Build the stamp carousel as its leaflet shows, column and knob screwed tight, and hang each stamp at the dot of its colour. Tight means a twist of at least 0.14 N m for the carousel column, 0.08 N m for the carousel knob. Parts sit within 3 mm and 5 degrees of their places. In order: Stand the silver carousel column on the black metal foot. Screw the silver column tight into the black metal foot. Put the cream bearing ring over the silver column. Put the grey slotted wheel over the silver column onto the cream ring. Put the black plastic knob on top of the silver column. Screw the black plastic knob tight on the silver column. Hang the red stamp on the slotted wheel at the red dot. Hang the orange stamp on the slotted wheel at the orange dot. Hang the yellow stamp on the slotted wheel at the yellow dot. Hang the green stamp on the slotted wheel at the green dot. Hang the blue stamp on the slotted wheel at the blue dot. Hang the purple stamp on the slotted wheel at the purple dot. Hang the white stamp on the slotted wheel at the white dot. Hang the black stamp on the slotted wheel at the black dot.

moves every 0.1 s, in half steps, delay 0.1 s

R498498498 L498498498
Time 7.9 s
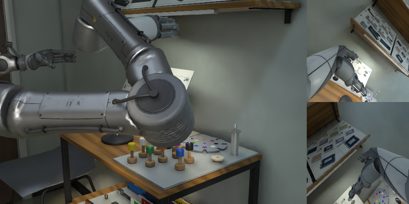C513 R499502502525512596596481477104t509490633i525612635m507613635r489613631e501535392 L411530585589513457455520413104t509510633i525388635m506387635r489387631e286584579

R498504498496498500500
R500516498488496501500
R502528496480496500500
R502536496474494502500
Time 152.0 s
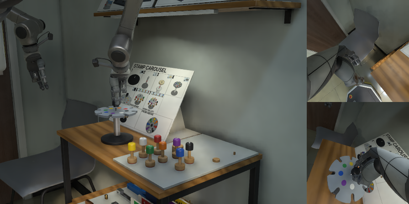C513 R463570570499600501487498599019t516532634i526569636m507567635r489546560e489449500 L382560612537586463537451421049t513482634i526416636m507416636r489457572e302457623

R498506498t501518494
R500504498t501518494
R500504498t501518494
R500504496t501518494
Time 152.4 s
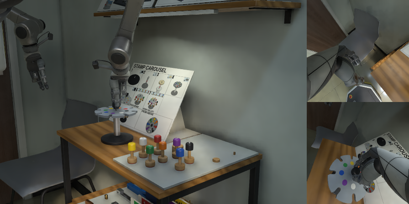C513 R463571570499600501487498599019t516533634i526569636m507567635r489546560e490451500 L382560612537586463537451421049t513482634i526416636m507416636r489457572e302457623

R500504496t501518494
R500504496t501518494
R500504496t501517495
R500502496t501519494i498487496m500494498
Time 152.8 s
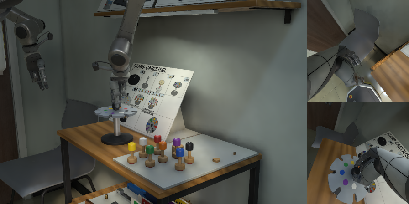C513 R463572570499600501487498599019t516533634i526569635m507567635r489546560e490452500 L382560612537586463537451421049t513482634i526416636m507416636r489457572e302457623

R500498498t502523492i498485495m500492497
Rt501523492
Rt501523492
Rt501523492
Rt502523492
Rt502523492
R500498496500510500500t501516495i498489496m499496498
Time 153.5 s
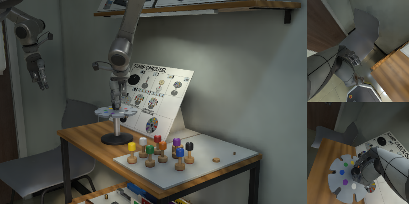C513 R463572570499600501487498599019t516533634i526569635m507566635r489546560e490452500 L382560612537586463537451421049t513482634i526416636m507416636r489457572e302457623

R500500496500532500500t500513496i498490497m500498499
R498500496500560500500t500511497i498491498e526548478
R499500494500584500500t500512497
R499500494500598500500t501513496i498491497e501562514
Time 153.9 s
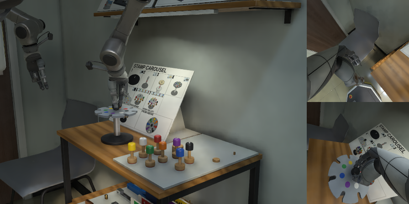C513 R463572569499600502518499598020t516532634i526569636m507567635r489546560e494457496 L382560612537586463537451421049t513482634i526416636m507416636r489457572e302457623

R498500496500604500500t501514496i498490497
R496500498498606498500t501514496
R496500496498606498500t501514496i498491497
R496500496500606498500t501514496
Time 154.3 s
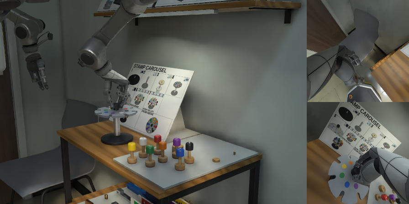C513 R463572569499600502581499558020t515532634i526568635m507567635r489546560e492469502 L382560612537586463537451421049t513482634i526416636m507416636r489457572e302457623

R498500498500606498500t501514496
R498500498498606498500t501514496
R498500500498604500500t501514497
R498500500498604500500t501514497m500499500
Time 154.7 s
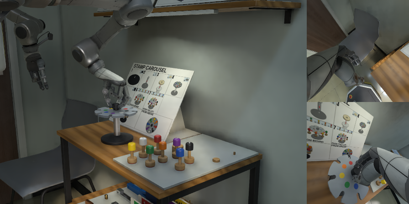C513 R463572568501600501599499484020t515531634i526568635m507566635r489546560e484480512 L382560612537586464537451421049t513482634i526416636m507416636r489457572e302457623

R498500498498606500500t501514496e459540532
R498500498500606500500t501514496e463526529
R498500500500606498500t501514496e468522521
R500500500500606500500t501514496e474522518
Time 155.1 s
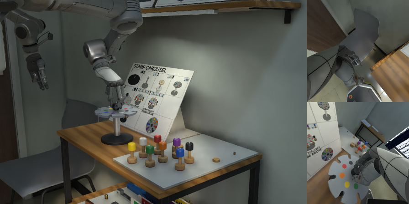C513 R462572568501600499551499414020t515531634i526568635m507567635r489546560e475489519 L382560612537586463537451421049t513482634i526416636m507416636r489457572e302457623

R502500500500604500500t501514496
R502500500502604500500t501514496
R502500498502606500500t501513496m499498499
R504500498502606500500t501513496
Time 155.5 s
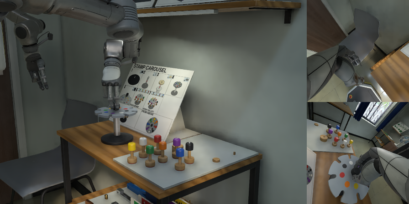C513 R461572568501600499486499401020t516532634i526569635m507567635r489546560e474494518 L382560612537586463537451421049t513482634i526416636m507416636r489457572e302457623

R504500498500606500500t501513496
R504500498500606500500t501513496
R504500498502606500500t501513497e554524433
R504500496504606500500t501513497
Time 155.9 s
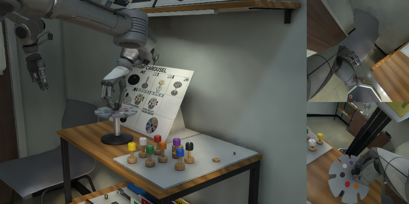C513 R461573569500600498420499440020t516532634i526569635m506567635r489546560e481502509 L382560612537586463537450421049t513482634i526416636m507416636r489457572e302457623

R504500496502606502500t501512497
R504500496502606502500t501513496
R505500494502606500500t501513496
R505500494504598500500t501512496
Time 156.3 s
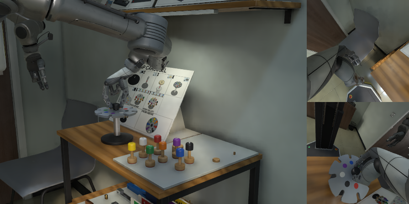C513 R462573570500600498401500513020t516533634i526569635m506567635r489546560e494505491 L382560612537586463537450421049t513482634i526416636m507416636r489457572e302457623

R503500494504580502500t501512496
R500500496504554502500t500511497m501497499
R500500496502526502500t500512497
Rt500512497
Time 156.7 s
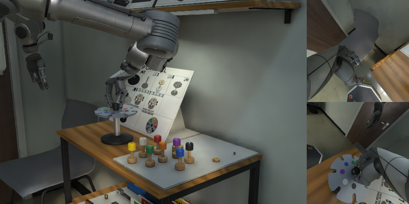C513 R462573570499600500420499560020t516533633i526569635m507568635r489546560e501504476 L382560612537586463537451421049t513482634i526416636m507416636r489457572e302457623

Rt500512497
Rt500512497
R500500496502498500500t500507499i499494499m500498500
R500500496500496500500t500501500i500499500m500499500
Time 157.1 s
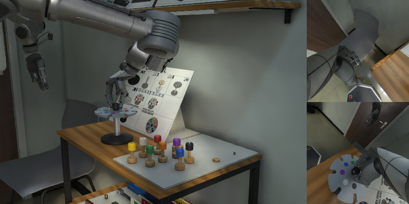C513 R462573570498600500420498560020t516533634i526569635m507568635r489546560e501504475 L382560612537586463537451421049t513482634i526416636m507416636r489457572e302457623

R498500496500488498500t500499500i500501500m500501500
R497500494500474498500
R497500494500460500500t500499500i500501500m500501500
R498498496500448500500t500499500m500501500
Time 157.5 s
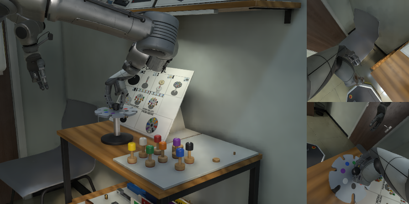C513 R462573569499600500413499549023t515531634i526572636m507570635r489546560e500505477 L382560612537586463537451421049t513482634i526416636m507416636r489457572e302457623

R498498496500434500500t499495500i500504500m500504500
R498498498500412500500t499494500i499506499m500508499r500498505
R498498498500396500500m500508499
R498498500500392498500i500502500r500499506
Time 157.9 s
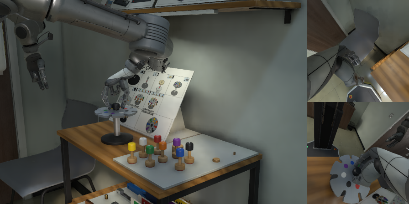C513 R462573569498600500401498484035t514526634i525577635m507577635r489545564e492505494 L382560612537586464537451421049t513482634i526416636m507416636r489457572e302457623

R498498498498392496500t500499500m500501500r500499506
R498496498498390496500r500499506
R498496498498390498500m500498501
R498498498498392496500
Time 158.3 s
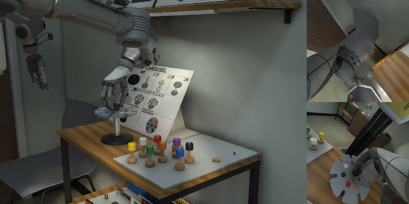C513 R462573569499600499435499424037t514525634i526577635m507578635r489543570e483501508 L382560612537586463537451421049t513482634i526416636m507416636r489457572e302457623

R500498496500392496500
R500498496500390496500
R500498496500390496500
R500498498500390498500
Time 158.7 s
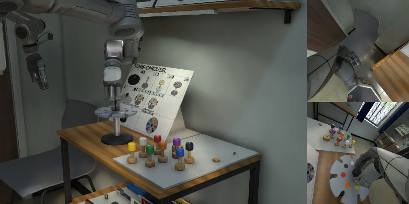C513 R462573568500600499510499401036t514525634i526577636m507577636r489543571e475493518 L382560612537586463537451421049t513482634i526416636m507416636r489457572e302457623

R500496498500390498500
R500496498500392498500
R498498498500392498500
R498498496500392498500
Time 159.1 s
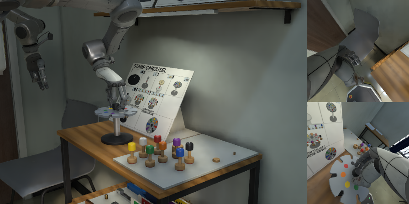C513 R463573568501600500580499439036t514525634i526577636m507577636r489543571e475481520 L382560612537586463537450421049t513482634i526416636m507416636r489457572e302457623

R500496496500392500500
R500496496500392500500
R498498498502392500500
R498498498502392500500
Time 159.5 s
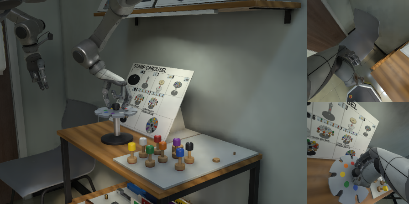C513 R463573569501600501599499517036t514525634i526577636m507577636r489543571e480469516 L382560612537585463537450421049t513482634i526416636m507416636r489457572e302457623

R498496496500392500500
R500496496500392502500
R500498498502394502500
R500498498502394502500e519458464
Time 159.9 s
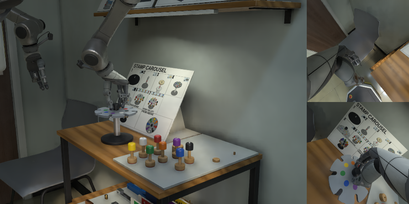C513 R463573570501600501547499588036t514525634i526577636m507577636r489543571e488457504 L382560612537586463537451421049t513482634i526416636m507416636r489457572e302457623

R500498496502402502500
R502496496502420502500e499472492
R502496498500446502500
R502496498500476504500
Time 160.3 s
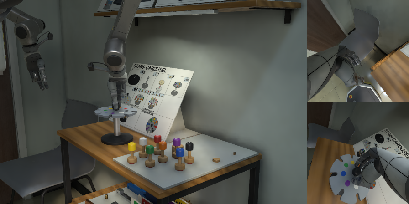C513 R462573569500600501492499600036t514525634i526577636m507577636r489543571e489452502 L382560612537586463537451421049t513482634i526416636m507416636r489457572e302457623

hold
hold
R500498500502504500500i500498500m500498500
R498496502502508500500t501504500i500495500m500494500
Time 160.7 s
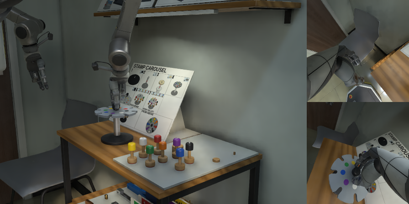C513 R462573570499600501486499599036t514525634i526577636m507577636r489543571e488450503 L382560612537586463537451421049t513482634i526416636m507416636r489457572e302457623

R498496500500510500500t501507501i500491500m500491500
R500496498500514500500t502510501i500494500m500494500
R498498498500530500500t501506500i500494500m500494500
R500500498500552500500t500503499i499499500m500498499
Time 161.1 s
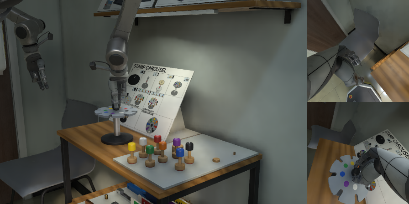C513 R462572570499600501500499600024t515530635i526569636m507569636r489543571e489452501 L382560612537586463537451421049t513482634i526416636m507416636r489457572e302457623

R500500498500576500500t501508497i499496499m500496498r500500499
R500500498500594500500t501514496i499495498m499494497r500500497
R498498498500604498500t501516496i499494498
R498498498500606498500t501516496i499493498m499493498r500500497
